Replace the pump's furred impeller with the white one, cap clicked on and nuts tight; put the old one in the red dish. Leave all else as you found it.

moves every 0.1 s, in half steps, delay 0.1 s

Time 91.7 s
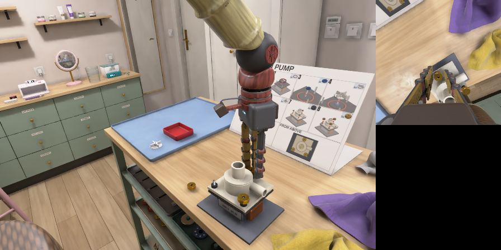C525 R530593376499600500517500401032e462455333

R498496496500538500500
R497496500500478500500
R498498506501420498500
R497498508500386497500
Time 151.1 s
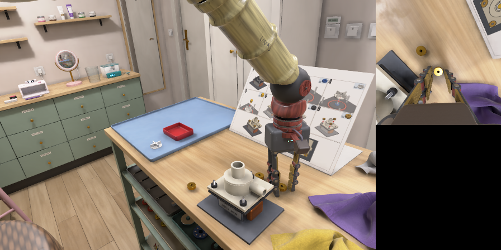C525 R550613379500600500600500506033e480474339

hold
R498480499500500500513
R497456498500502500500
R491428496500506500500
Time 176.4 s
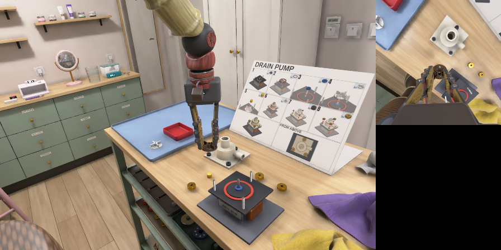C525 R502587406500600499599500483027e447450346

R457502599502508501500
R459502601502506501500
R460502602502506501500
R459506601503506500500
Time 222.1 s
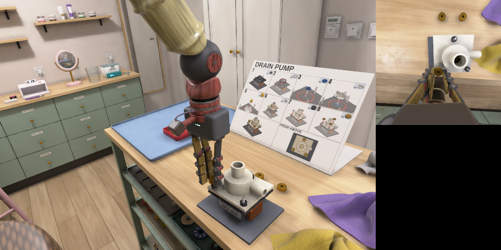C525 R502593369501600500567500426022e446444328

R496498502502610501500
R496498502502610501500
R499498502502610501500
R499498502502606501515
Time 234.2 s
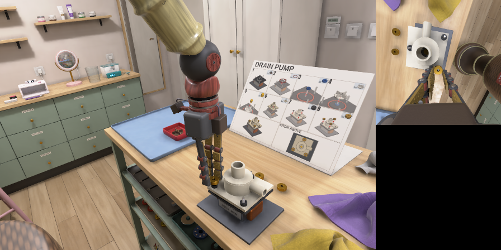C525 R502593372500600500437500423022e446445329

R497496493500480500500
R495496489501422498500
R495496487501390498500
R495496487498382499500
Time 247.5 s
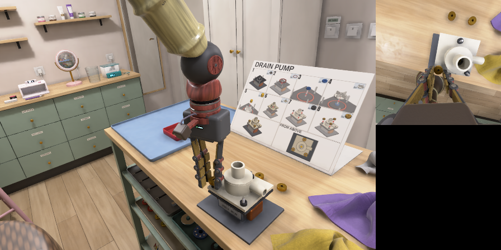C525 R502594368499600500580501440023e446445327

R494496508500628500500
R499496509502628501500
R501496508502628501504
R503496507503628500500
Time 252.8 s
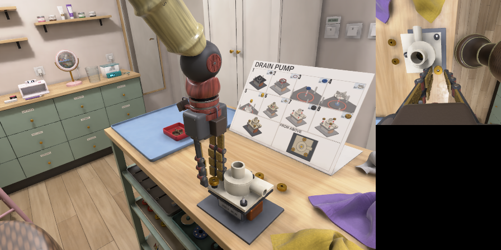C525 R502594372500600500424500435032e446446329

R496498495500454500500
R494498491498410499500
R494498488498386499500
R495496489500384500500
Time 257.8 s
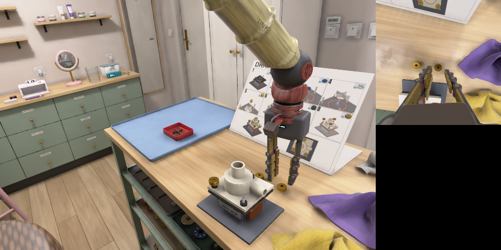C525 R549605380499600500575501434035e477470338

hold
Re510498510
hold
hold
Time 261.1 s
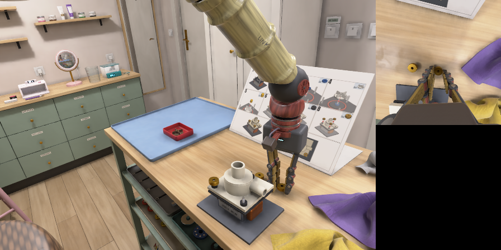C525 R549612380500600500575500434022e479473340

R498482499
R498476499
R498476499
R498484499
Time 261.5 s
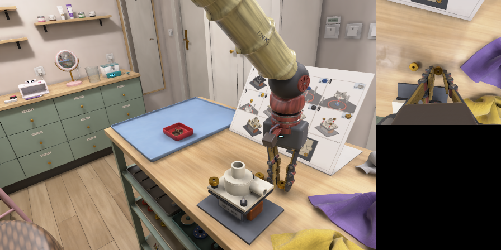C525 R549610380500600500575500434022e479472339

hold
hold
hold
hold
R497474498501498498500
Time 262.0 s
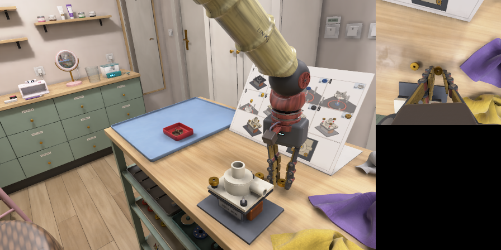C525 R549609380500600500575500434022e478471339

R493452493501492498500
R486426485498480499500
R474418477497466500500
R467416470500452500500
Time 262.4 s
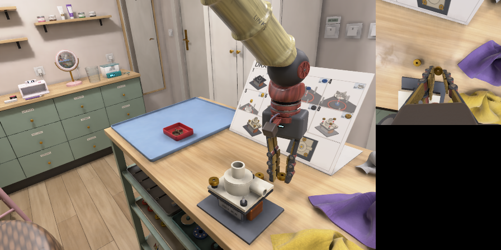C525 R548601378501600500579500439022e475466337

R462426464500442500500
R457436460499434502500
R455444459497432500500
R454452458497428500500
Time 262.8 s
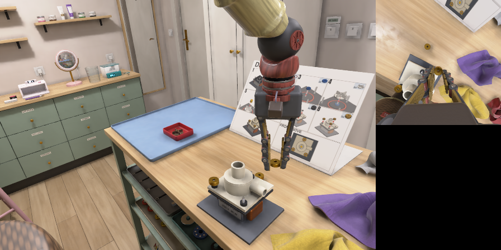C525 R542588373501600501595499467022e465454330

R453460455497426500500
R452468454497424500500
R452476454499424502500
R452490454499424502500
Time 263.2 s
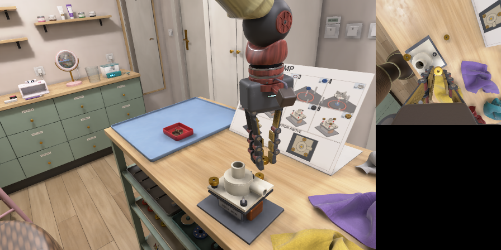C525 R531578363501600500597499524022e456445324

R453504455497426500500
R455530459497432500500
R464548468500444500500
R476556478500466500500
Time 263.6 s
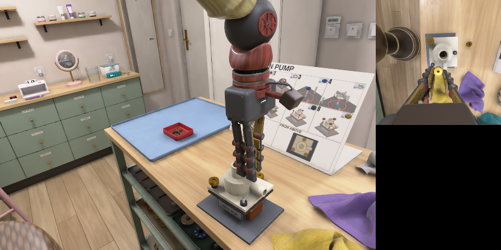C525 R522579355501600500572499569022e450442319

R491546489500484500500
R496526495
R498508499
hold
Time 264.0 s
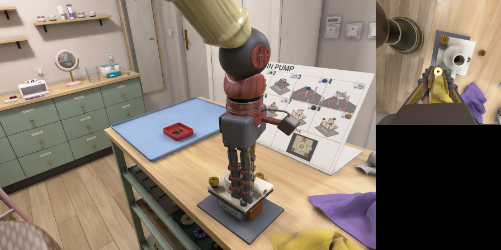C525 R519589352500600500560500580022e453445320

hold
hold
hold
hold
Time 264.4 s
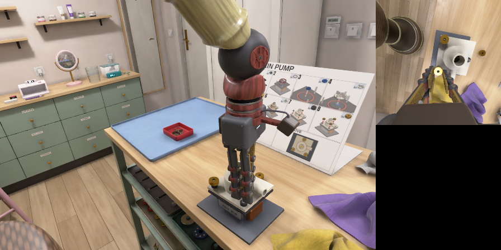C525 R519589352500600500560500580022e453445320

hold
hold
hold
R500504497
R501512498
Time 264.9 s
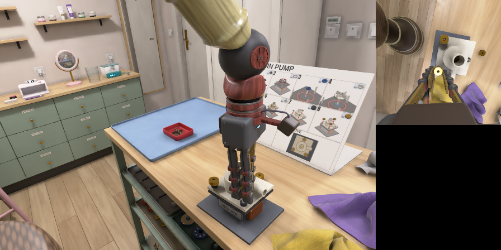C525 R519589352500600500560500580022e453445320

R501518498
R500514500
R498508499
hold
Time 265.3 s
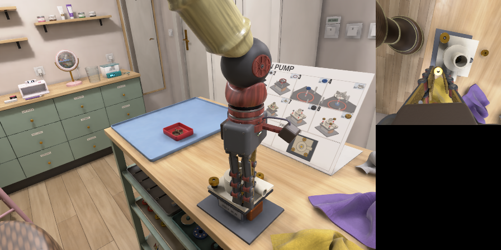C525 R520593352499600500560501580022e455446321

Re510496507
hold
hold
hold
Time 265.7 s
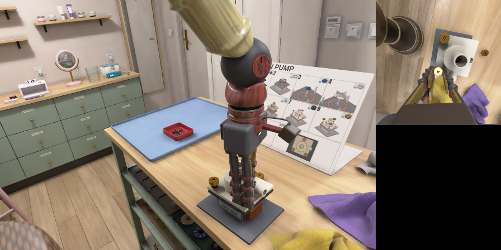C525 R520593352499600500560500580022e455446321

R497500498501546498500
R495500497501590498500
R492500497501614498500
R492500497503616500500
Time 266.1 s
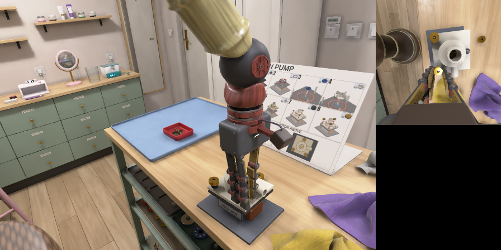C525 R519593351500600500586500551022e455446321

R493500500503618500500
R493500500503614500515
R494500501500588500510
R497500500500550500500
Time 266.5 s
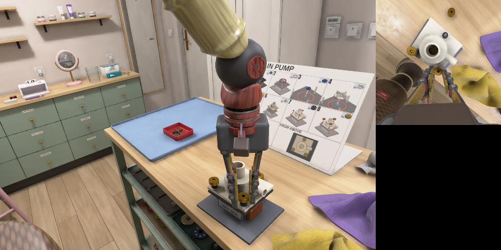C525 R518593351500600500597500475022e454445321

R502500497500482500500
R505500493501420498500
R507498493500384500500
R505494496500376500500
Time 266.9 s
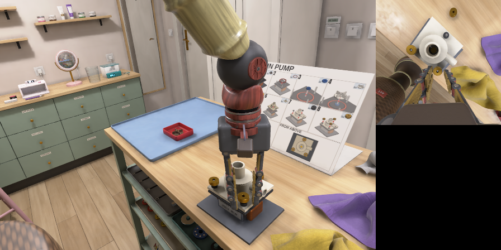C525 R518593351500600500599500488032e454446321

R506494502498376499500
R507496505500380497500
R505498506500400500500
R502498504500424500486
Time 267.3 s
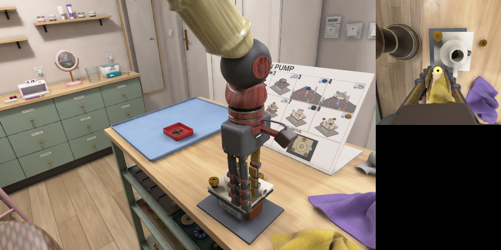C525 R520593351500600500568500574032e455446321

R500498503500444500500
R500496500501464498500
R498496496501524498500
R493496493500586500500
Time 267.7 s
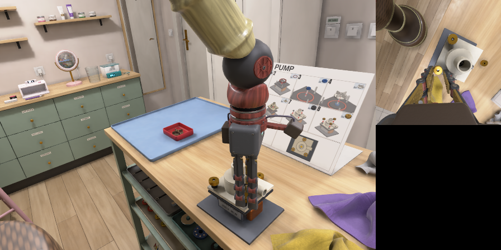C525 R521593352500600500540500592024e456446321

R491496491500620500500
R490496493502628501500
R488496496502628501493
R488496499502628501504
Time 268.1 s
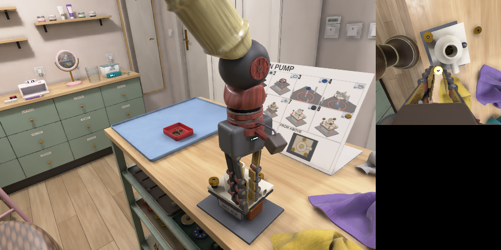C525 R519593350500600500594500534023e455446320

R489496502502626501500
R490496503502622501515
R492496504502594501509
R496496502503552500500
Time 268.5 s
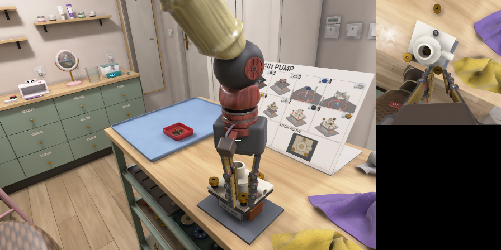C525 R517593351500600499587499451026e453445320

R500498497502478501500
R505496493500414500500
R509498494500380500500
R510498497498374499500
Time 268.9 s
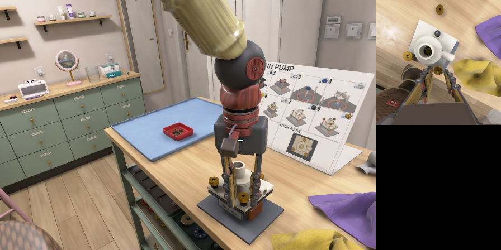C525 R518593351500600500596500474032e454445320

R509498501498372499500
R508496503498372499500
R507496505498372499500
R505496506498378499486
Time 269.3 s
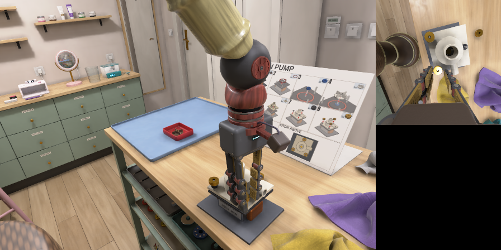C525 R520593351500600500581500558032e455446320

R504498505500408500500
R500498503500450500500
R498496496501522498500
R493496493501584498500
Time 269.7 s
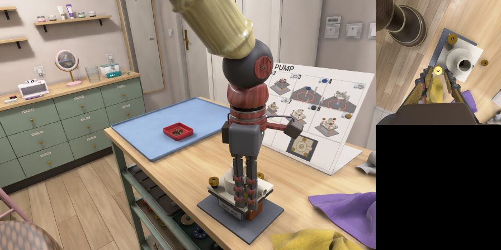C525 R521593352500600500540500592031e456447321

R491496491502620501500
R490496493502626501500
R488496496502628501500
R488496499502628501492
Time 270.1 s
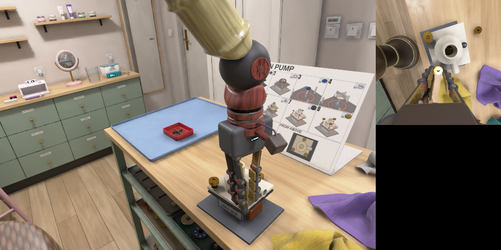C525 R519593351500600500590500544023e455446320

R488496499502628501500
R489496502502620501514
R493496503502592501509
R496496502502552501500
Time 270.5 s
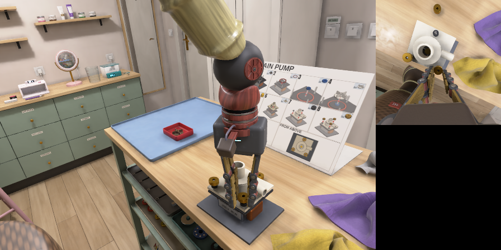C525 R517593351500600499587499451023e453445320

R501496498502480501500
R503498495500414500500
R509496494500380500500
R510496497498374499500
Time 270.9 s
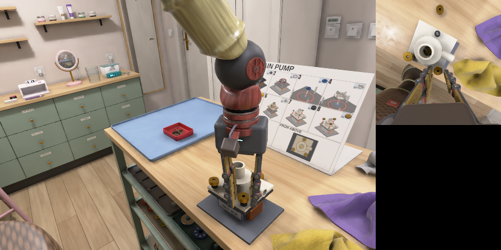C525 R518593351500600500597500474032e454446320

R510496500498372499500
R506498502498372499500
R507498505500372500500
R505498506500378500486
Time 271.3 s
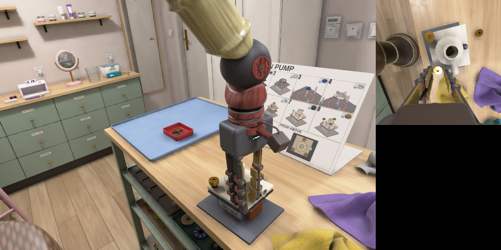C525 R520593351500600500581500558032e455446320

R504496505501408498500
R500496503500450497500
R495496497500522500500
R493498493500584500500
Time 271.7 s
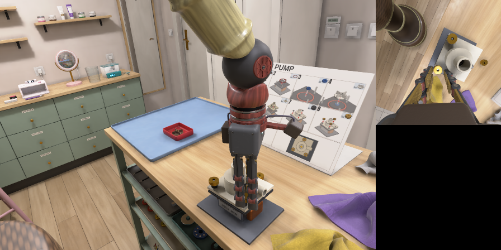C525 R521593352501600500540500592029e455447321

R491498491502620501500
R490498493502626501500
R489498495502628501500
R490498498502628501493
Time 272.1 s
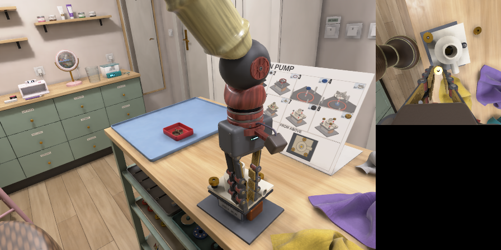C525 R519593351500600500594500534023e455446320

R488498499502628501504
R490498500502620501514
R493498503502592501509
R496498502502560501500
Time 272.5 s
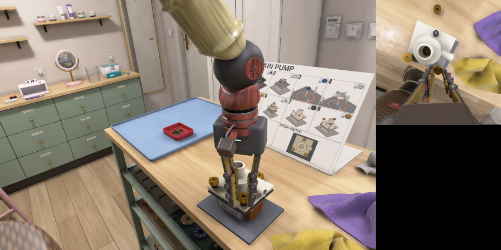C525 R517593351500600500587499451022e453446320

R497496500502530501500
R497496498
hold
hold
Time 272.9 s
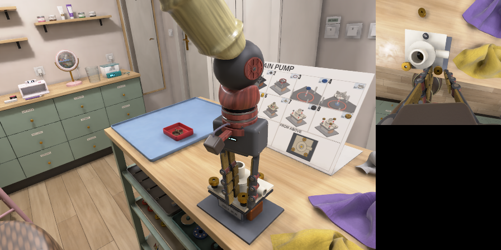C525 R517593351500600500576500435032e453445320

hold
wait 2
R502498497498450499500
R506498495498400499500
R508498496498374499500
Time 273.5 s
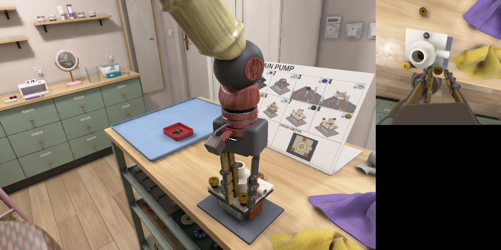C525 R517593351500600500583500444032e453445320

R510496497500374500500
R508496499500374500500
R509496501498374499500
R507498505500372497500
